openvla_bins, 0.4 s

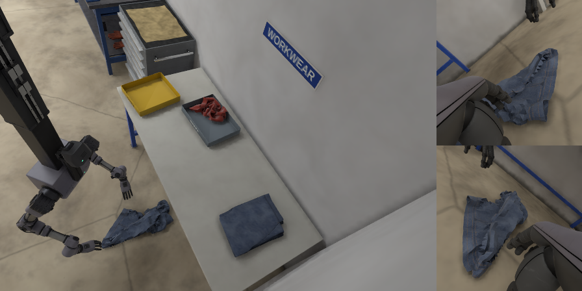R -949 763 2044, -11 54 83, 85 -38 36, 93, tips 15 -7 124, 25 101 126, 5 101 125, -16 101 122, -39 97 106. L -798 407 2321, -14 61 78, -37 -76 53, 94, tips 15 7 124, 25 -101 125, 5 -101 126, -16 -101 122, -38 -95 107. Base. Camera 2415, 16 -56 -81

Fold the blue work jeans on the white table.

132 129 150 132 114 108 255 128 125 127 128 131 127 128 131 128 128 132 128 128 130 127 126 153 131 126 136 140 255 128 131 128 128 125 128 128 125 128 128 125 128 128 126 127 128 128 128
